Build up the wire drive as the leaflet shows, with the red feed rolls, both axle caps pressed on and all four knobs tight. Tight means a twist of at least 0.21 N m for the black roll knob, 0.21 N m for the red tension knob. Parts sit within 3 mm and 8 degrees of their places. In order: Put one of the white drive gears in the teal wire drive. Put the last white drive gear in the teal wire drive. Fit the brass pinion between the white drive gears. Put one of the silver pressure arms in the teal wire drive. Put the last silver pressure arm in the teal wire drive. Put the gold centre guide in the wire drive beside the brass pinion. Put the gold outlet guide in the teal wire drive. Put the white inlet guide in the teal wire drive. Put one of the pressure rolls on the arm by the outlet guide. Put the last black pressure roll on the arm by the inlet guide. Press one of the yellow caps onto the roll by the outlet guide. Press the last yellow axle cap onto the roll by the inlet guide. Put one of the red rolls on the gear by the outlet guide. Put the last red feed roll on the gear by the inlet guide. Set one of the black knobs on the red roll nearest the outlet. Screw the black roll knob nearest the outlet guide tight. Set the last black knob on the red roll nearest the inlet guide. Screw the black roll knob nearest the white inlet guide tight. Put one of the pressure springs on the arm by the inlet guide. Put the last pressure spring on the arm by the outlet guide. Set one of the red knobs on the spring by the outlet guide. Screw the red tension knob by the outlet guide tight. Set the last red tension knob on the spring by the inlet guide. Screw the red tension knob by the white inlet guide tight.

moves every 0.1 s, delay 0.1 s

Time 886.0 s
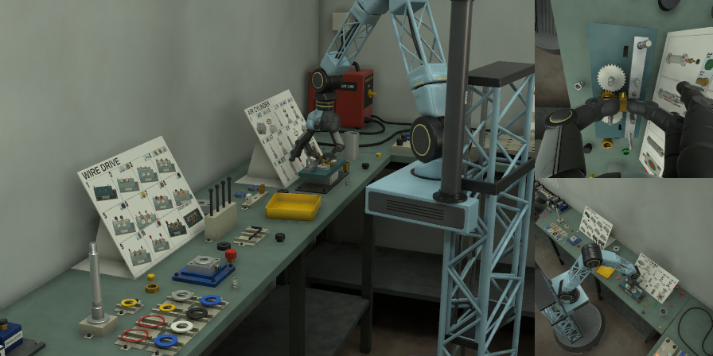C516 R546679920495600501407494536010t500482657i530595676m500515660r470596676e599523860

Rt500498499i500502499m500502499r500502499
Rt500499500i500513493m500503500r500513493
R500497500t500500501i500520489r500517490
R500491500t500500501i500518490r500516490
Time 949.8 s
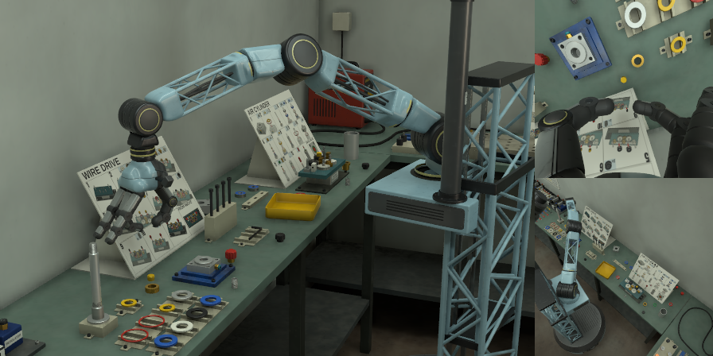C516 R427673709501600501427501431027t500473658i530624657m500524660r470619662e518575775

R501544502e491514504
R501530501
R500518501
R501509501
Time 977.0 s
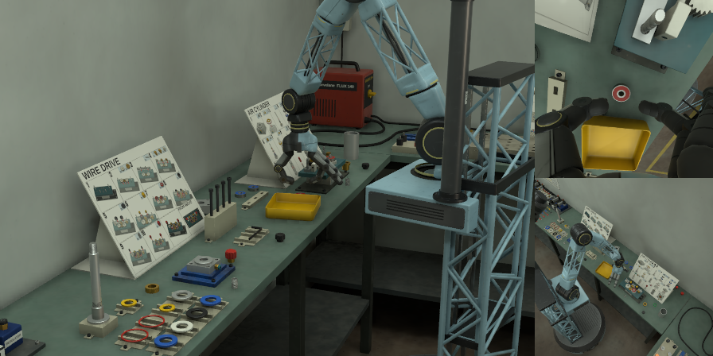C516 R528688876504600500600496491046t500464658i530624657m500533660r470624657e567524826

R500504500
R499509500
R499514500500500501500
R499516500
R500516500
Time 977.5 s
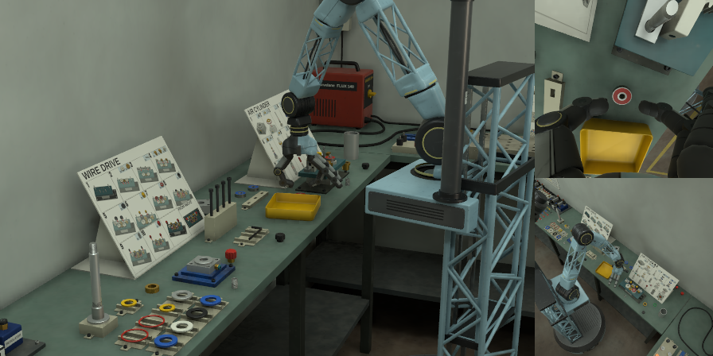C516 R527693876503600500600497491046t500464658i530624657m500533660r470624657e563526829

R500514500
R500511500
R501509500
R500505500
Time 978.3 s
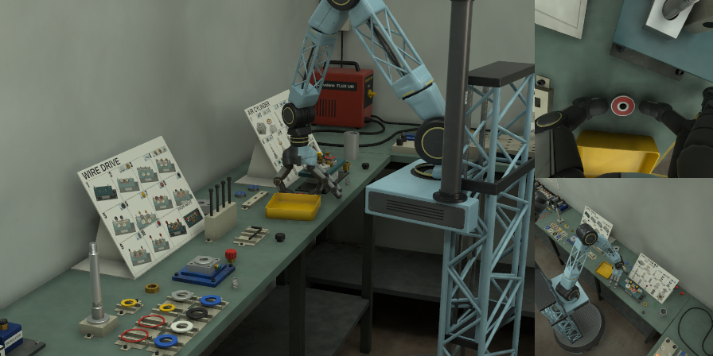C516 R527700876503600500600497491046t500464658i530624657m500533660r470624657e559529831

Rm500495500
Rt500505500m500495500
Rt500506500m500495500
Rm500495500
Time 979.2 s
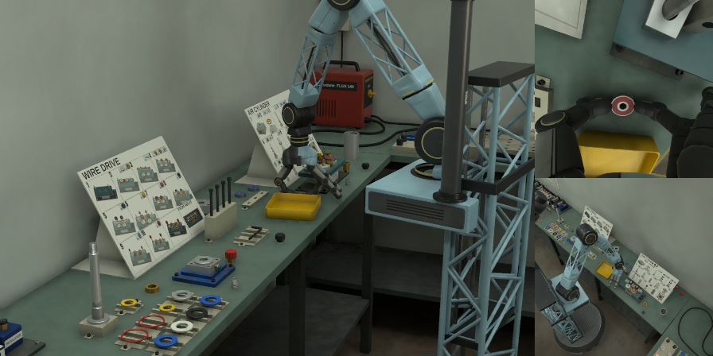C516 R527700876503600500600497491032t500470657i530622659m500525660r470621660e559529831

Rt500509497i500492506m500487495r500492506
Ri500492506r500492506
Ri500492505r500492505
Ri500492505r500492505
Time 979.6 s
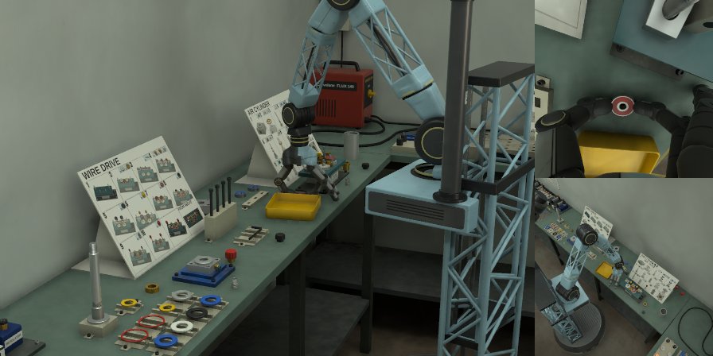C516 R527700876503600500600497491031t500471657i530612667m500524660r470612667e559529831

R500497500i500492505r500492505
R500492500i500492505r500492505
R500483500i500492505r500492505
R500473500i500492504r500493504
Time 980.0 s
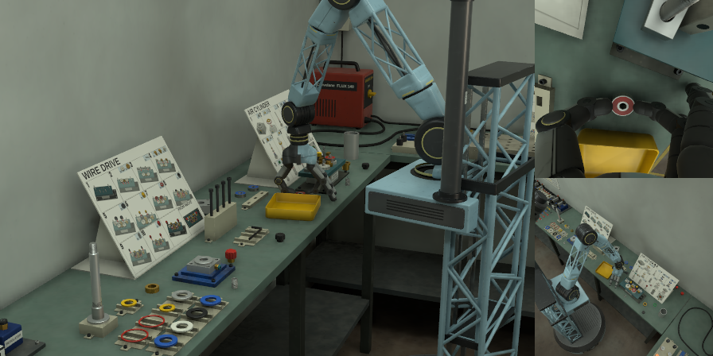C516 R527697876504600500600496491031t500471658i530604672m500524660r470604672e562527829

R500461500
R500450500
R501448501i500496501r500498501
R503455505
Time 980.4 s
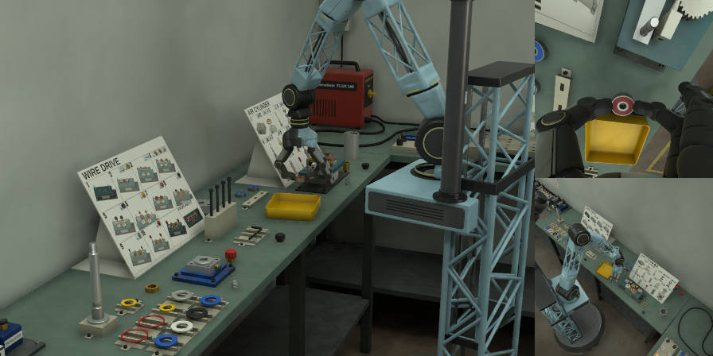C516 R527679876503600500600497491030t500471658i530597675m500524660r470599675e576519821

R503469507499493499500
R503485506499480499500
R503494506500472500500
R504496506500469500500
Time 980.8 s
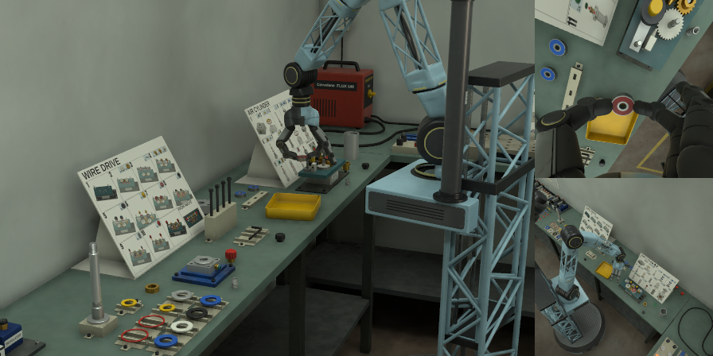C516 R528668878503600500600497505030t500471658i530594676m500524660r470598675e583516820

R504497506500468500500t500509496m500487495r500499500
R504498507500469500500
R505499508500469500500
R506499508500469500500r500498501
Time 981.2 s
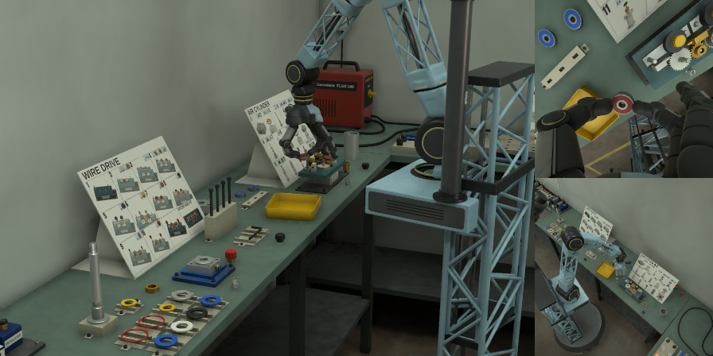C516 R530667881503600501586497551029t500471658i530594676m500523660r470597676e586515822

R505499509500469500500
R505499509499469500500
R506500509499469500500
R506500509500469500500
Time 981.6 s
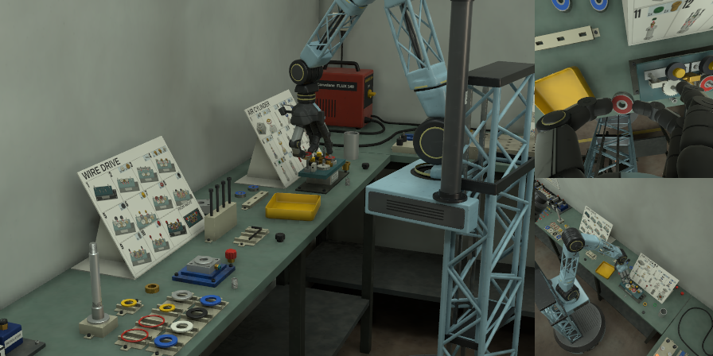C516 R533666885502600502547498588029t500471658i530594676m500523660r470595677e589515826

R506500508500468501500
R506499508500468501500
R506499509500469500500
R505500509500469500500
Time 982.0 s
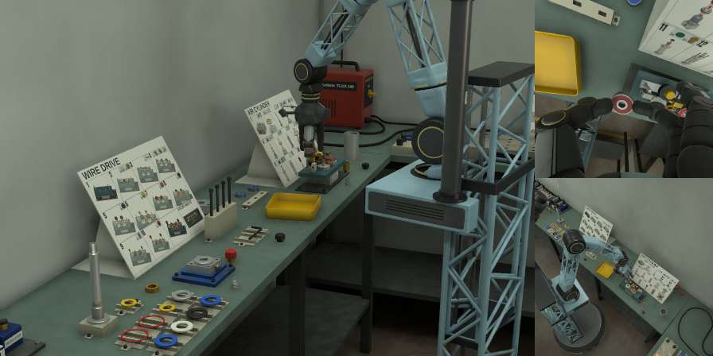C516 R535666889500600502500498600029t500471658i530594676m500523660r470595677e592515829

R505500509500469500500
R506500509500469500500
R506499508500468499500
R505500509500468499500
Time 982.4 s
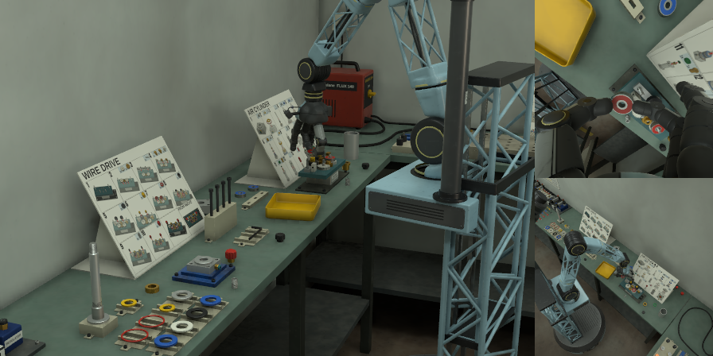C516 R537666892499600502459498591029t500471658i530594676m500523660r470595677e593515831

R505500509500469500500
R506500509500469500500
R506499509500469499500
R505499508500469499500
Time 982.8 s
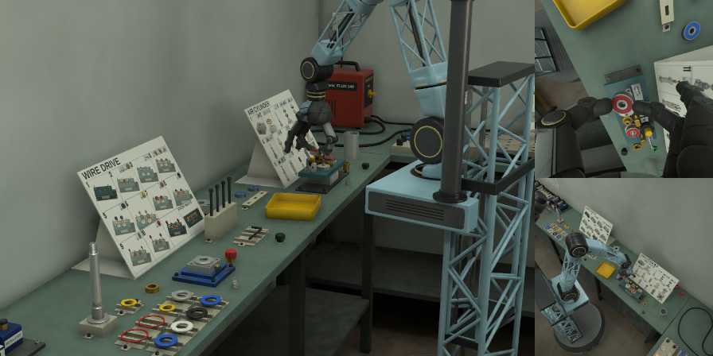C516 R540666896499600501421498561029t500471658i530594676m500523660r470595677e595515835

R505500508500469499500
R506500508500469500500
R505500508499468500500
R505500508500468499500
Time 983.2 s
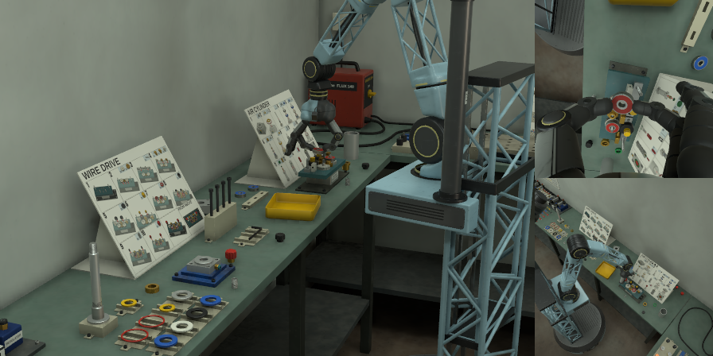C516 R542666900499600501402499517029t500471658i530594676m500523660r470595677e597515838

R504500507500469499500
R504500506500469500500
R505501507500469500500
R506502509500469499500
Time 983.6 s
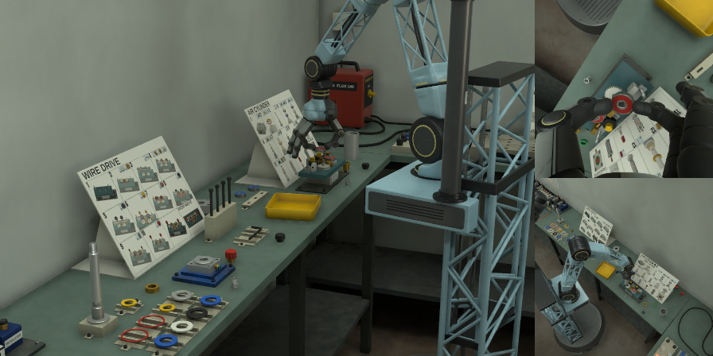C516 R544667903500600500405500469029t500471658i530594676m500523660r470595677e599516841

R505503509500468499500
R505504509500468500500
R505506508500469500500
R504508506501471500500
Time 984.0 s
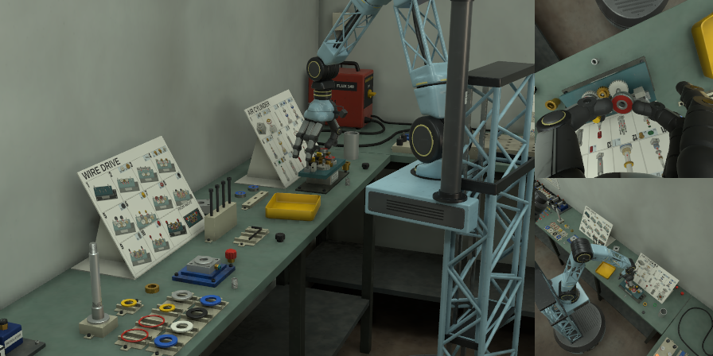C516 R546668907500600500431500428029t500471658i530594676m500523660r470595677e600517846

R502510504501478500500
R502512502500490500500
R501510501500498500500
R500505501t500510495m500488496
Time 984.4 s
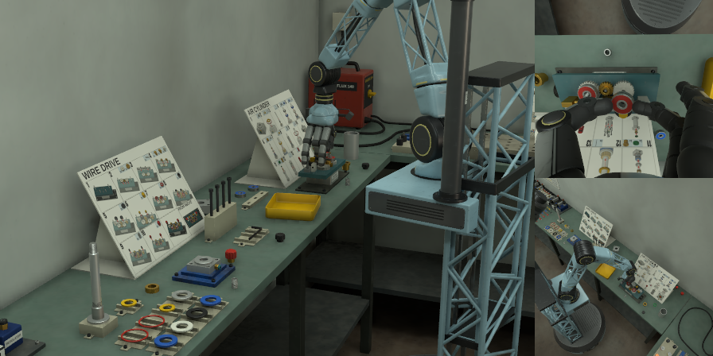C516 R547673909500600500458500409029t500471658i530594676m500523660r470595677e600519851

hold
hold
hold
hold
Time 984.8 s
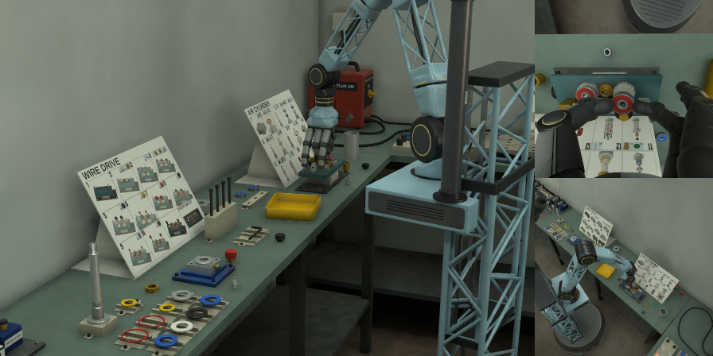C516 R547674909500600500457501410029t500471658i530594676m500523661r470595677e600519851

R500498499504497499500
R500496498507495498500
R500497496507495497500
R500499498506496497500
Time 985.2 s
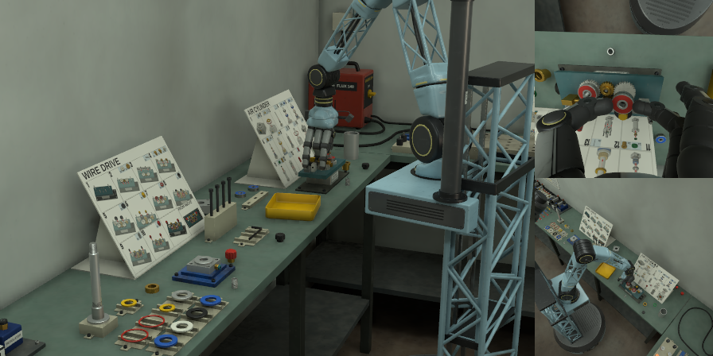C516 R547673909502600507462507408029t500471658i530594676m500523661r470595677e600518848

hold
hold
R500500500501500500500
R500500500
